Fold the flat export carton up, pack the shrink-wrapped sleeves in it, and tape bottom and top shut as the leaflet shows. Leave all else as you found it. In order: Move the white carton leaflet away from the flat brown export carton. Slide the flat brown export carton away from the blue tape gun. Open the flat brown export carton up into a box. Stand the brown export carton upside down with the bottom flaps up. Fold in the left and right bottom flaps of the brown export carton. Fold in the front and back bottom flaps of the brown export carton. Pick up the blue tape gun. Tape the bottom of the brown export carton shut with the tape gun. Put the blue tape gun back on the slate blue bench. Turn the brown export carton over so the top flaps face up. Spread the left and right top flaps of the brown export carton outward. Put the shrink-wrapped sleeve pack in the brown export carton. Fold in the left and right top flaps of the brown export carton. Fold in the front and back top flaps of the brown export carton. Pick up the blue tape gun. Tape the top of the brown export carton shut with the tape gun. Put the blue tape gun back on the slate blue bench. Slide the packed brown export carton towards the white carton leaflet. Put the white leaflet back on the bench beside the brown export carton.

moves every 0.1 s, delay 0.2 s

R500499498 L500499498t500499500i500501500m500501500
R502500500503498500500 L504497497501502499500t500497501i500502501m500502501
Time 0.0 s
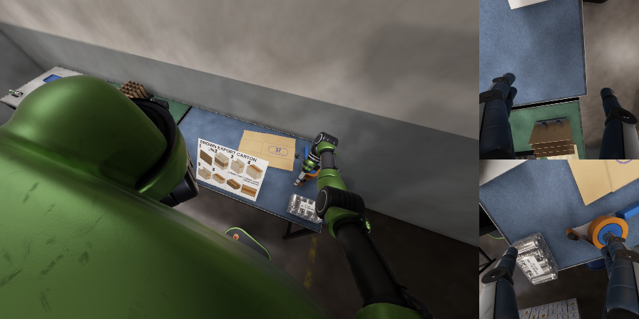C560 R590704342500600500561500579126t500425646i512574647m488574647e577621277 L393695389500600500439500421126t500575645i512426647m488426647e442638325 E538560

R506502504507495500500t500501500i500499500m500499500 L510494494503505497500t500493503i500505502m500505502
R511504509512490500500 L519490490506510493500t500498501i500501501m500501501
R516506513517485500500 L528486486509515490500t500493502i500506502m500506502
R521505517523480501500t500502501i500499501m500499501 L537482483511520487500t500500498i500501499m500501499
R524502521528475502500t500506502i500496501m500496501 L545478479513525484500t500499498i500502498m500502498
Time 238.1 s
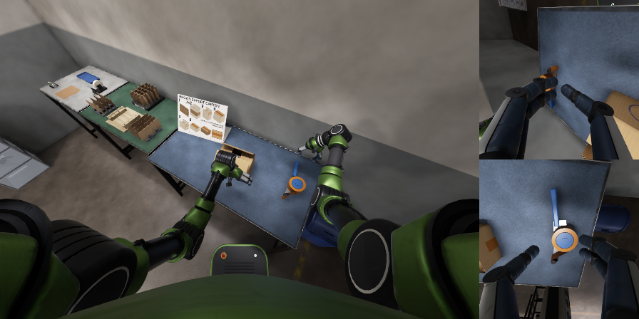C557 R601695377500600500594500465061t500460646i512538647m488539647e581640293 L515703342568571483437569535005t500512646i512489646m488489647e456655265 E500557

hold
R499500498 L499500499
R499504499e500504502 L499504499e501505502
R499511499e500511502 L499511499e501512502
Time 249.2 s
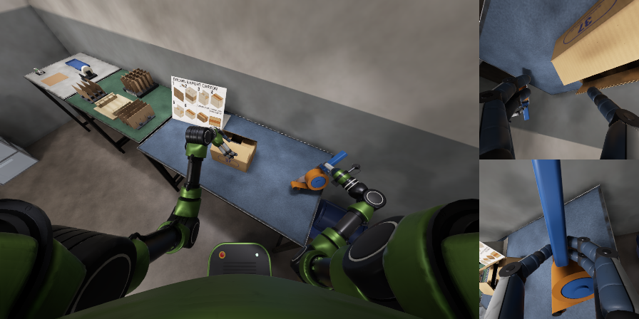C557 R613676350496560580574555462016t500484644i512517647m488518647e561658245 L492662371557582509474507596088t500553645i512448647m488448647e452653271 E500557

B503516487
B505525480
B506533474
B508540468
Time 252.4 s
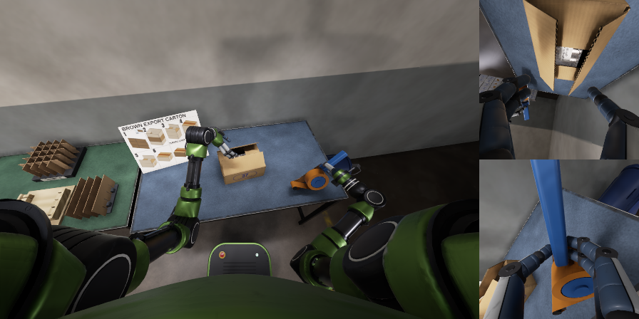C557 R613676350496561579574555462016t500484644i512516647m488518647e561658245 L492663371557582509474507596088t500553645i512448647m488448647e452653271 E500557

hold
R495498504502499501500 L500500499
R491498511504498501500
R484498521506496502500 L500501500
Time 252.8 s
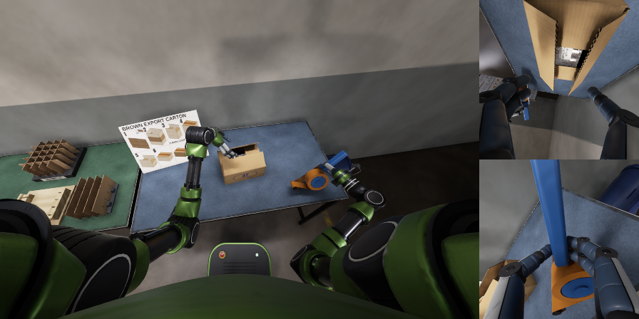C557 R613676350496561580574555462016t500484644i512516647m488517647e561658245 L492662371557582509474507596088t500553645i512448647m488448647e452653271 E500557

R479498529509495502500 L500502500
R473497538512493503500 L501503500
R469497544515492503500 L502504500
R464497549517491504500 L502504501
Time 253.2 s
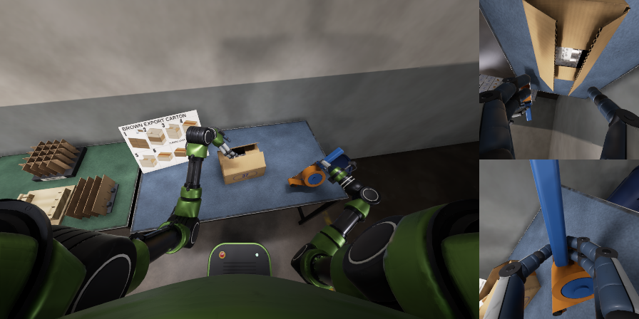C557 R609676356492556583574558468016t500484645i512516647m488517647e562658246 L492663371557582509474507596088t500553645i512448647m488448647e453653272 E500557

R461498552518490504500 L502504501
R460498553518490504500 L502504501
R462498552517490504500 L502504501
R466498547515492504500 L502503501
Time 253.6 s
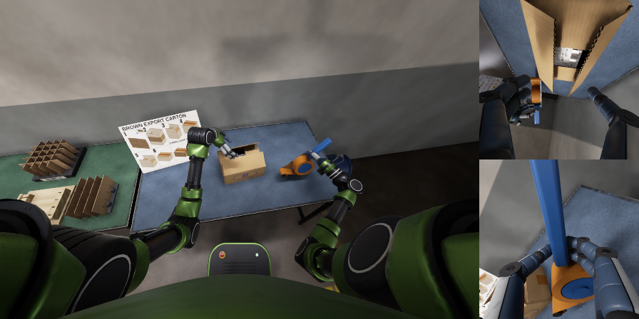C557 R597675373481538591574566489016t500484645i512516647m488517647e568656255 L493665371557582509474507596088t500553645i512448647m488448647e453653271 E500557

R471499541513493503500 L502503501
R477499532511494503500
R483499524508495502500 L501502500
R489499514505497501500
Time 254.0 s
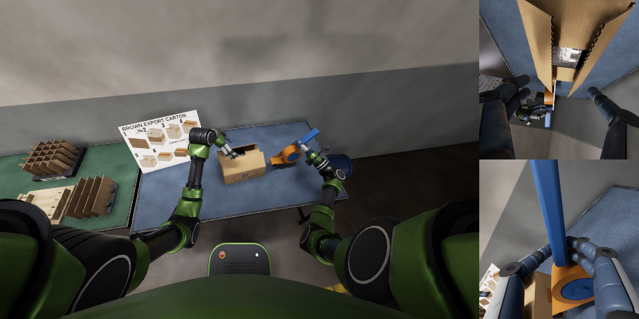C557 R587675387472523593572569505016t500484645i512516647m488517647e571654264 L494666372557582509474507596088t500553645i512448647m488448647e453653271 E500557

hold
hold
hold
hold
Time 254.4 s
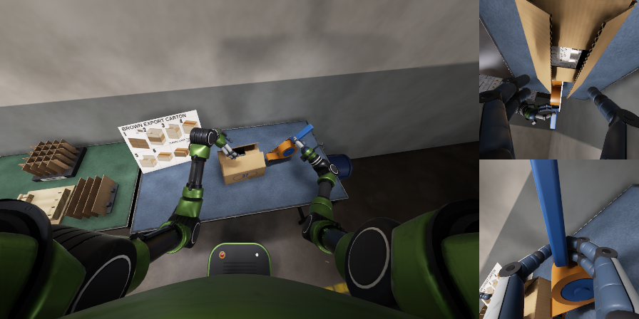C557 R583675394468515593571569513016t500484645i512516647m488517646e574652271 L494667372557582509474507596088t500553645i512448647m488448647e453653271 E500557

R498499498 L499505498t500499500
R496500498501501501500 L498513497i500501500
R492502497 L496522496t500495500i500504500m500503500
R489503496502501502500 L495529496t500496500
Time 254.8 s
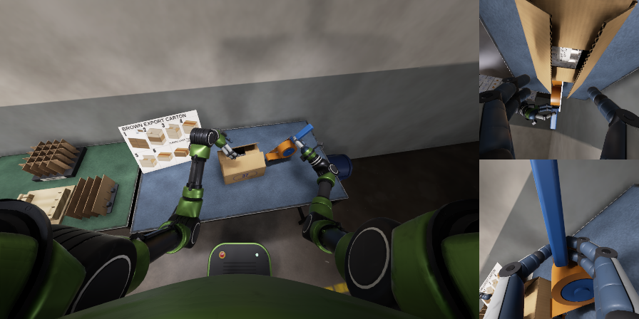C557 R583675394468515593571569513016t500484645i512516647m488517646e574652271 L494667372557582509474507596088t500553645i512448647m488448647e453653271 E500557

R487504495502502502500 L494534496499500500500t500495500i500505500m500505500
R486504495502502502500 L493537497t500494500i500505500m500505500
R486503496502502502500 L494537498499500499500t500494500i500505500m500505500
R486503496501501503500 L495537498t500500501i500505500m500505500
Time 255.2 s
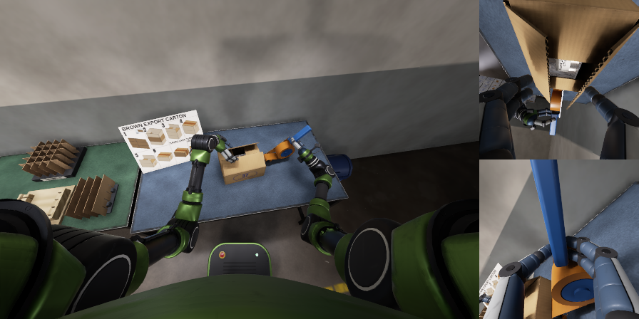C557 R579677393469513594570570513016t500484645i512516647m488517646e572653269 L493678371557582508474508596077t500547645i512454646m488453647e452654267 E500557

R488502496501501504500 L496533498499500500500t500502500i500505500m500505500
R490501496500500505500 L497529498t500498500i500501500m500501500
R493499497498500508500 L497521498t500491500i500504500m500503500
R495499498497500513500 Lt500490500i500504501m500504500
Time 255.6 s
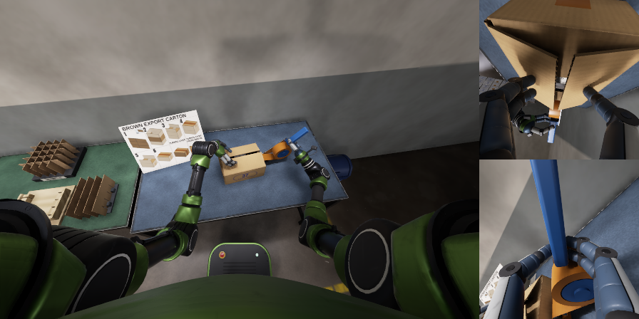C557 R576678392470511595568572513016t500484645i512516647m488517646e570653268 L492687372558581508474508596072t500546645i512457646m488458647e451655266 E500557

R496499499496500517500t500519492i500483494m500476488 L498510497t500490499i500506500m500506499
R496499498495500519500 Lt500490499i500508500m500506499
R497498498495500519500 Lt500490499i500510499m500506499
R497498498495500518500 Lt500491500i500511500m500505500
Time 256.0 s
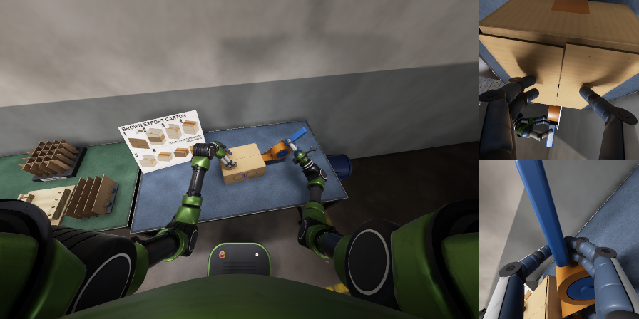C557 R574678392469510594557582510017t500484645i512515647m488520647e569654268 L491690372557581509474508596061t500538644i512458646m488463646e451655265 E500557

R497499498496499514500i500486494 Lt500497500i500508500m500502500
Lt500501500i500505500m500499500
R496499499 Lt500503501i500504500m500497501
Lt500504501i500503500m500496501
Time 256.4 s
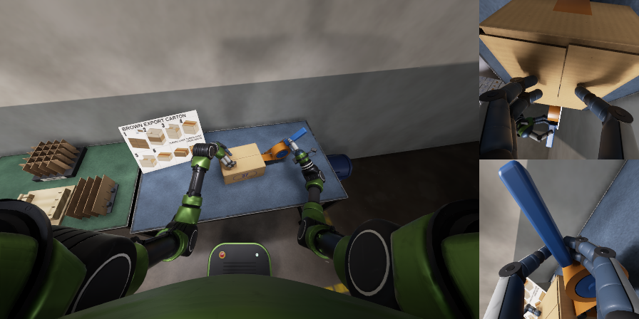C557 R574678392467509594545589507018t500483645i512514647m488522647e569654268 L491690372558581508474509596053t500533644i512460646m488467646e451655266 E500557

Lt500505501i500502500
Lt500506501m500497500
R495498499499501504500
R493498499498502507500 Lt500507501i500501501m500498500
R493494499497502508500
R493488499
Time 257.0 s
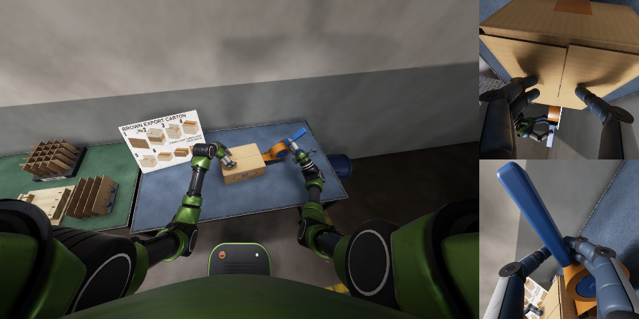C557 R574678392467509594544589507018t500483645i512514647m488523647e569654268 L491690372558581508474509596055t500533644i512460646m488462647e451655266 E500557

R494482499
R495477499 Lm500499500
R496475499
R496475498
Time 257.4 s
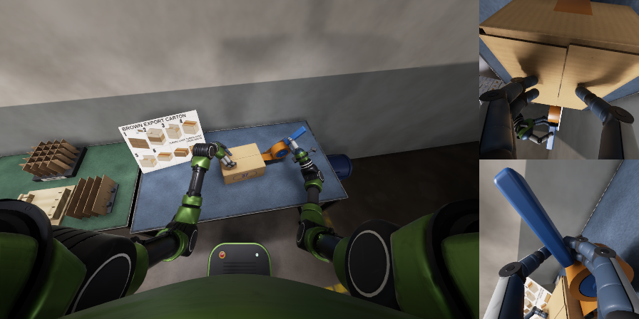C557 R573674392469509595541591505019t500483645i512514647m488524647e567655265 L491690372558581508474509596056t500534644i512460646m488461647e451655266 E500557

R492474498500500501500
R486472496502500495500t500519492i500487495m500470488
R479469494503500489500
R473467492504499485500
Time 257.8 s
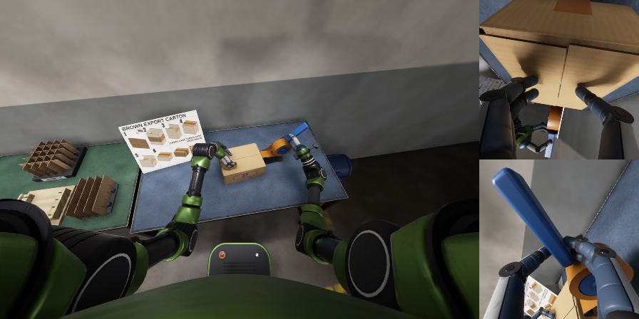C557 R573668392469510595542591505019t500483645i512514647m488524647e566655263 L491690372558581508474509596056t500534644i512460646m488461647e451655266 E500557

R470467491505499482500
R467469490506499481500
R468473491505500481500
R471478491505500484500
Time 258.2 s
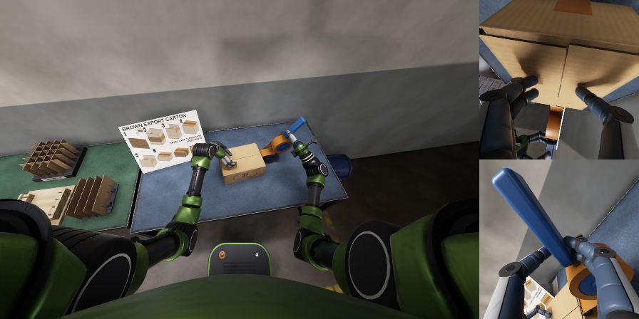C557 R567659391471511595558581509019t500483645i512514647m488524647e564656259 L491690372558581508474509596056t500534644i512460646m488461647e451655266 E500557

R477484493503500488500
hold
hold
R495498498m500469486
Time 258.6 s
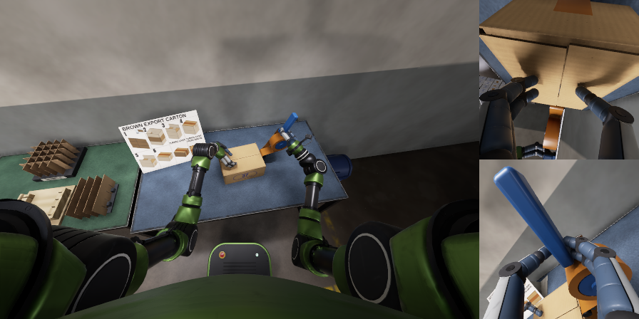C557 R559651388473511596574566513019t500483645i512514647m488524647e561657255 L492690372558581508474509596057t500534644i512460646m488461647e451655266 E500557

hold
hold
R490497497500499497500m500468485
R483494496502499492500m500469486
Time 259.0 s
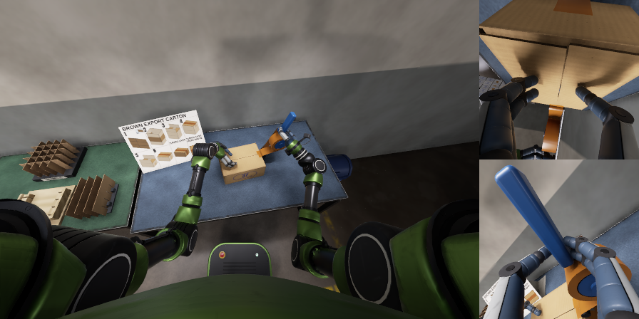C557 R558650388474511596576564514018t500483645i512514647m488523647e561657254 L492690372558581508474509596057t500534644i512460646m488461647e451655266 E500557

R473490493503499485500
R466487491504499480500
R461487489505500476500
R459488488506500475500
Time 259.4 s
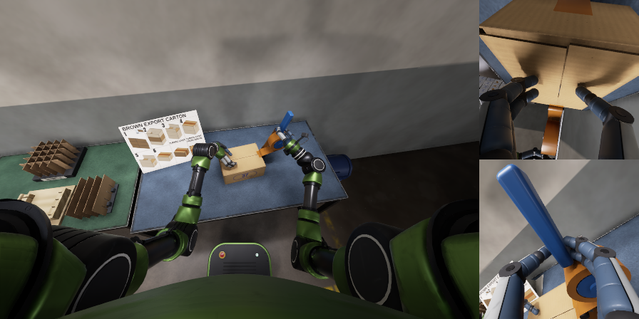C557 R554648387474511596581557515018t500483645i512514647m488523646e561657253 L492690372558581508474509596057t500534644i512460646m488461647e451655266 E500557

R458490487506500474500
R458492487507500474500
R457494488507499474500
R457497489507499474500
